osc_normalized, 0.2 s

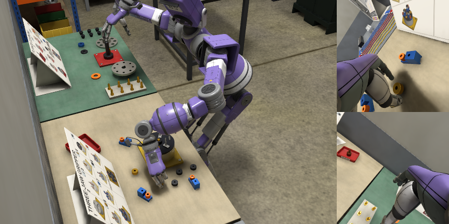R 422 -156 331, 0 0 -100, 100 0 0, 96, tips 15 -12 123, 21 106 124, 4 106 125, -13 107 122. L 516 518 31, -24 6 -97, -23 -97 0, 27, tips 15 -18 125, 15 -76 125, 6 -43 74, -10 -40 66. Base. Camera 888 1447 1211, -32 -70 -64, -90 43 -2

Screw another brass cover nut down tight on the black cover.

[0.000, 0.000, 0.000, 0.000, 0.000, 0.000, -1.00, 0.000, 0.000, 0.000, 0.000, 0.000, 0.000, 0.000, 0.000, 0.000, 0.000, 0.000, 0.000, -0.004, -0.004, -0.052, 0.000, 0.000, 0.000, 0.44, 0.000, 0.000, 0.000, 0.000, 0.000, 0.000, 0.000, 0.000, 0.000, 0.000, 0.000, 0.000, 0.000, 0.000, 0.000]
